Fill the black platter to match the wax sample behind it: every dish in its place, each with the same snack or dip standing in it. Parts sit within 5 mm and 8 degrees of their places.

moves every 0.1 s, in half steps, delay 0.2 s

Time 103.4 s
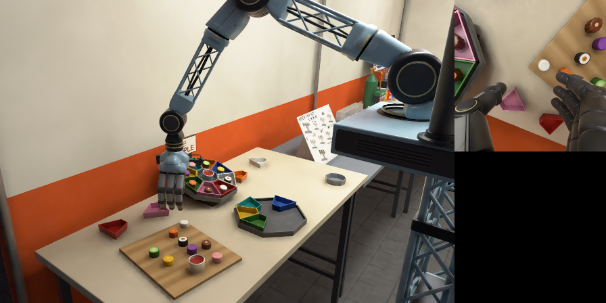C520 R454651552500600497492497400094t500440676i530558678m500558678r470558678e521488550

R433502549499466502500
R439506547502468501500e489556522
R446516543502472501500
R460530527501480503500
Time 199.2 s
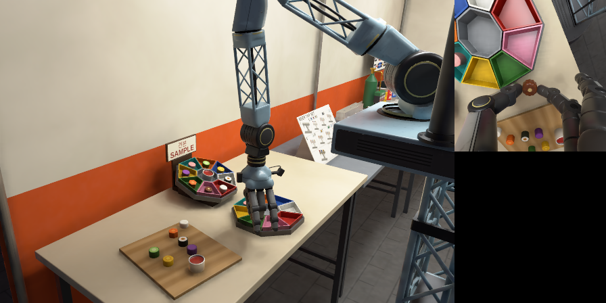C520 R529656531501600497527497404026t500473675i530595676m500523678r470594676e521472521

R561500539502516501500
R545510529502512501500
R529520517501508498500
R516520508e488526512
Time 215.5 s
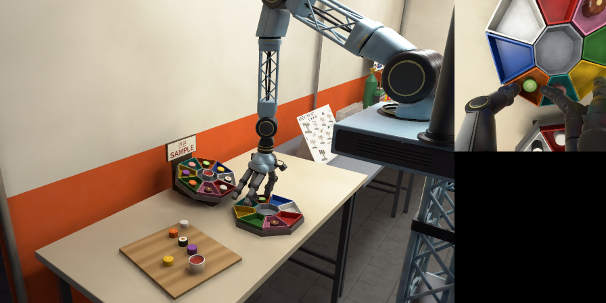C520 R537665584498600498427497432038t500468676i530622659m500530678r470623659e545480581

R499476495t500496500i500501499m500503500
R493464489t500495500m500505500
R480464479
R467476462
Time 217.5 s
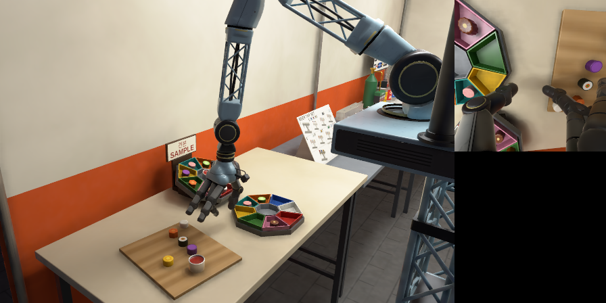C520 R497655533498600498426497432048t500463676i530624657m500535678r470625657e523473534

R450498435
R449500437
R448502439
R445500439e484514449
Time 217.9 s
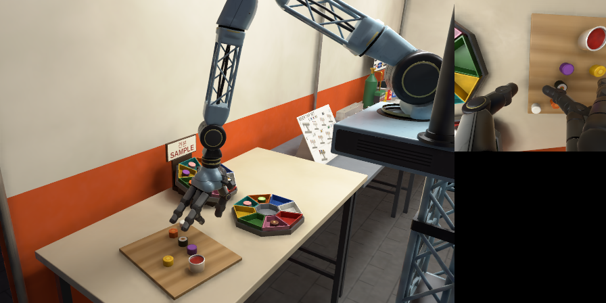C520 R487654521498600498426497432048t500463676i530624657m500535678r470625657e520474525

R445500439
R451500438
R454498437
R449494437
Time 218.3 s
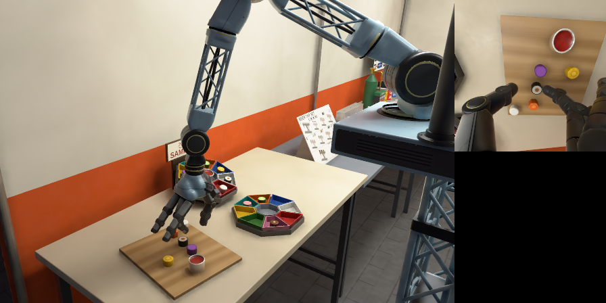C520 R474655506498600498426497432048t500463676i530624657m500535678r470625657e516478512

R448494439
R449502441
R459518452
R473538467
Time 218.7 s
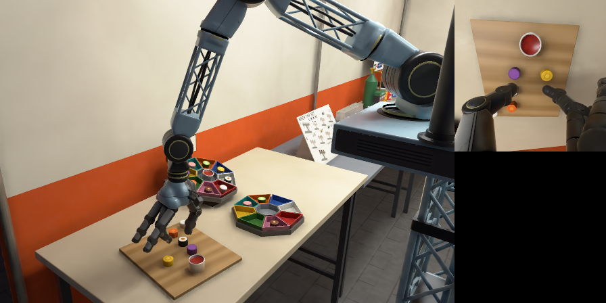C520 R464654494498600498426497432048t500463676i530624657m500535678r470625657e514480505

R489552484
R500558496
R506550501
R503534502
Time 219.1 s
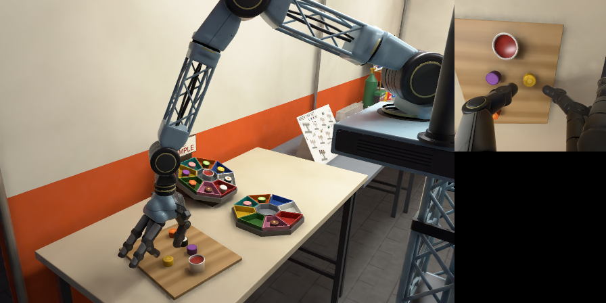C520 R458663486498600498426498432048t500463676i530624657m500535678r470625657e509492499

R500516500
R502506501
hold
hold
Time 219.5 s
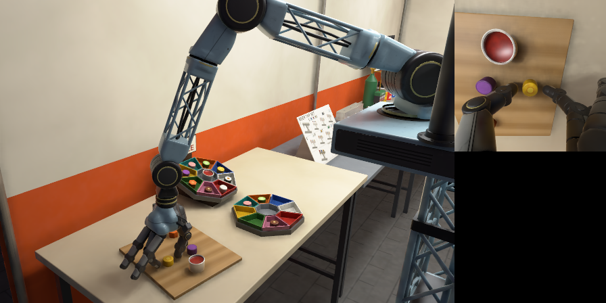C520 R458670486498600498427497432048t500463676i530624657m500535678r470625657e508496499

R500500500
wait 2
Rt500504500m500496500
Rt500507500m500493500
Rt500510500m500490500
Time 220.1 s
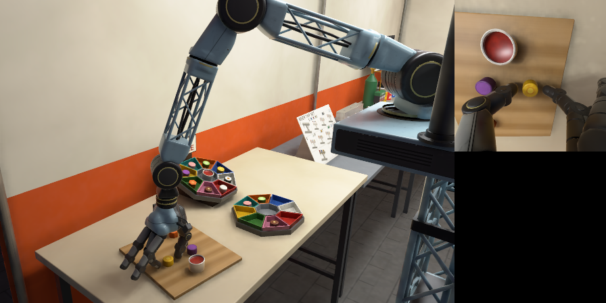C520 R458670486498600498427497432048t500463676i530624657m500535678r470625657e508496499

Rt500504500m500497500
Rt500504499i500498502m500494498r500499501
Rt500507498i500494505m500490497r500495504
Rt500508498i500493506m500488497r500491507
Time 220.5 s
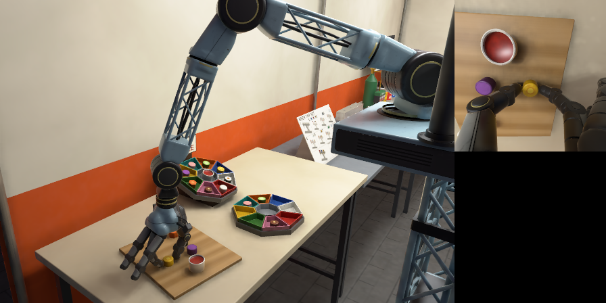C520 R458670486498600498427497432033t500471676i530624657m500527678r470624657e508496499

Ri500492506
Rt500507499i500492506m500491498r500492506
Rt500507498i500492506m500490497r500492506
Ri500492505r500492505
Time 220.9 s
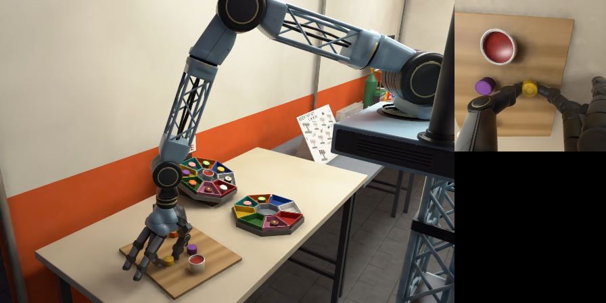C520 R458670486498600498427497432027t500473675i530616664m500523677r470616664e508496499

Ri500492505r500492505
Ri500492505r500492505
R500494500i500492505r500492505
R500486500i500492505r500492504
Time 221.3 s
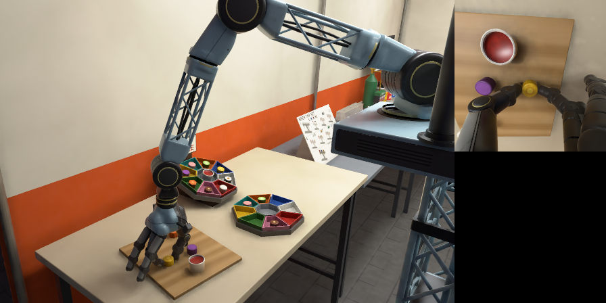C520 R458670486498600498427497432026t500473675i530606670m500523677r470606671e508496499

R500472500i500493504
R502460501500502500500
R509454508r500496502
R521458520500504500500
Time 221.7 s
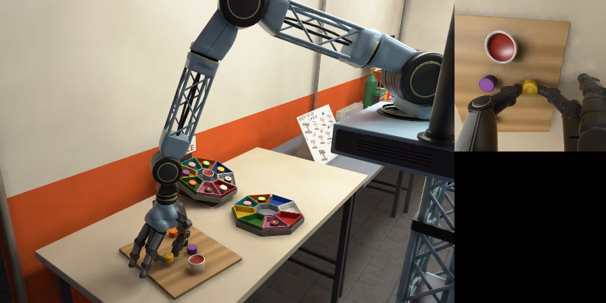C520 R458664486497600498426497433026t500473675i530598675m500523677r470598675e510491499

R535470531500508500500
R550486542499512497500
R556496550499512497500
R558500556500512500500
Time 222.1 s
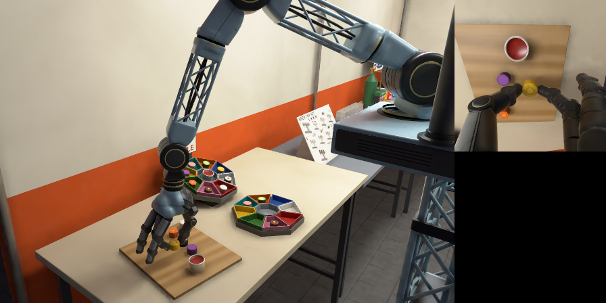C520 R466657492497600498422497437026t500473675i530597676m500523677r470595677e513483503

R557496557500514500500
R555494556501514498500
R553494555501512498500
R553494555500512500500
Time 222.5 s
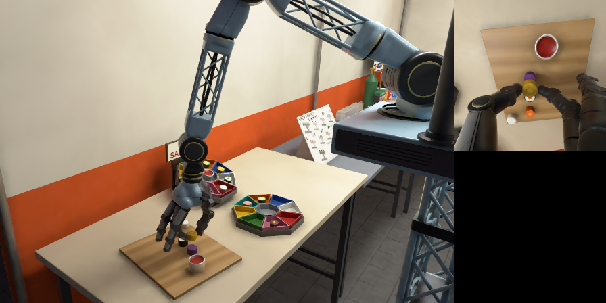C520 R478657504497600499416497445026t500473675i530597676m500523677r470594677e516478510

R556496555500514500500
R553496555501514498500
R551498554499512497500
R552500552498512499500
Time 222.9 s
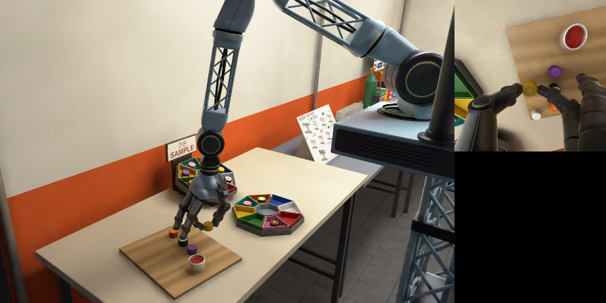C520 R490656516497600499411497454026t500473675i530597676m500523677r470594677e519474518

R556500555500512500500
R558500556500512500500
R555500556501514498500
R554498558501514498500
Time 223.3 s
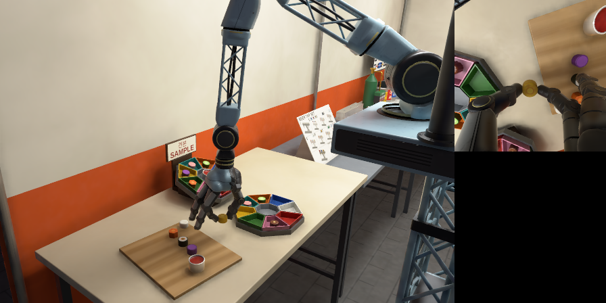C520 R502656528497600499407497462026t500473675i530597676m500523677r470594677e522472528

R555496556500512500500
R554496553500512500500
R552496552500514500500
R552496550500514500500
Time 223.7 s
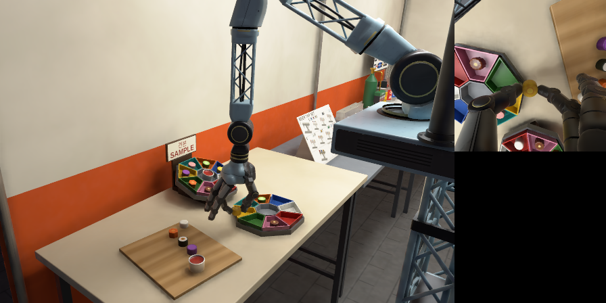C520 R512655539497600499405497470026t500473675i530597676m500523677r470594677e524471536

R554496551500512500500
R557498553500512500500
R559500554501514498500
R558500556501514498500
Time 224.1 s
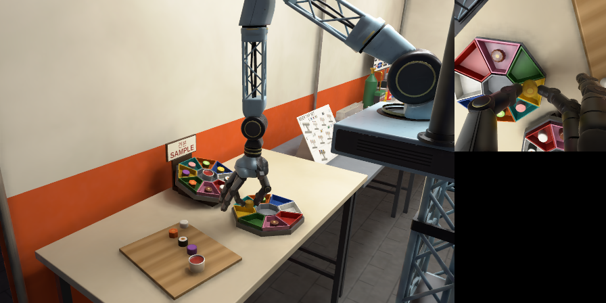C520 R525655552497600499402497481026t500473675i530597676m500523677r470594677e531470551

R556498555500512500500
R554494553500512500500
R554494554500514500500
R555498552500514500500
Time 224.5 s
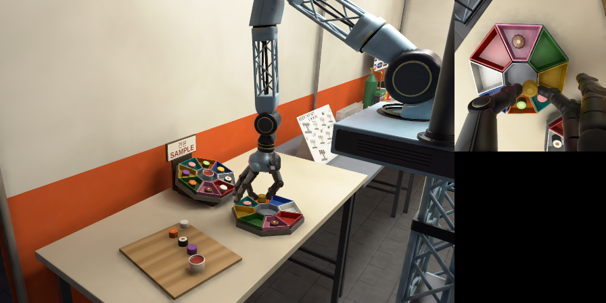C520 R538654564497600500400497491026t500473675i530597676m500523677r470594677e539469563

R555502552500512500500
R554502554500512500500
R546508544500510500500
R534522529500506500500
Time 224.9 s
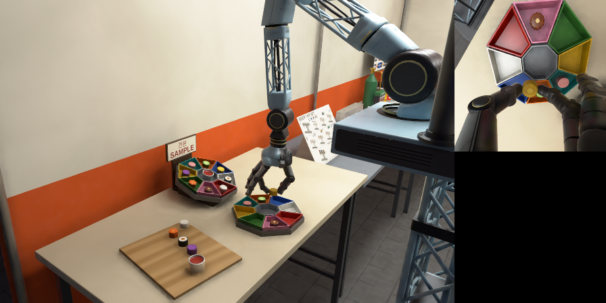C520 R550654575497600500400497501026t500473675i530597676m500523677r470594677e549469575

R519528516501504498500
R507522509
R501514503
R500506500500500500500
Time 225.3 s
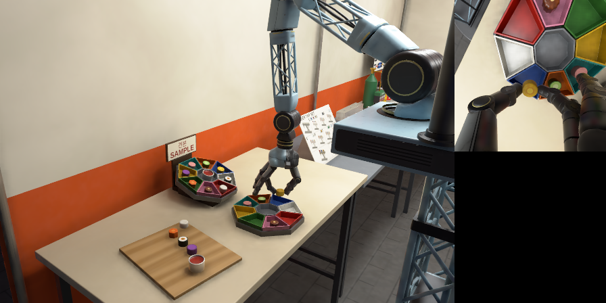C520 R554659580497600500400497505026t500473675i530597676m500523677r470594677e550474581

R500500500
hold
hold
hold
R500502500
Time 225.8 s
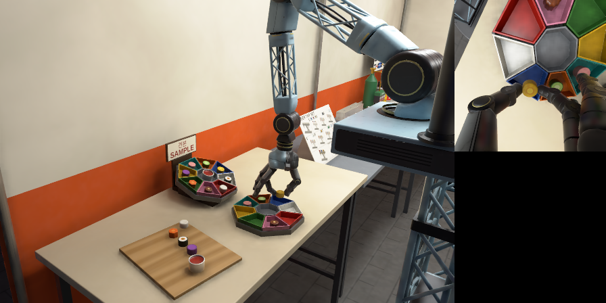C520 R555660580497600500400497505026t500473675i530597676m500523677r470594677e550475582

R500504500
R499506502
R501510503
R501514503
R500516500
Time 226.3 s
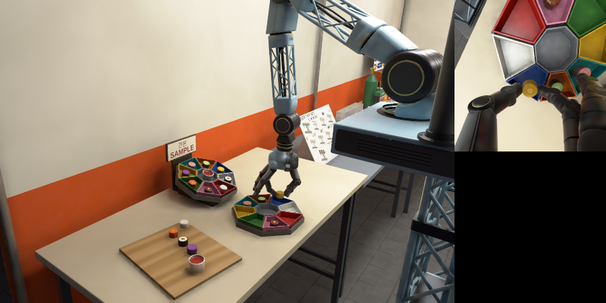C520 R554661580497600500400497505026t500473675i530597676m500523677r470594677e549477582

R498512499
R500508500
R502506501
R502506501
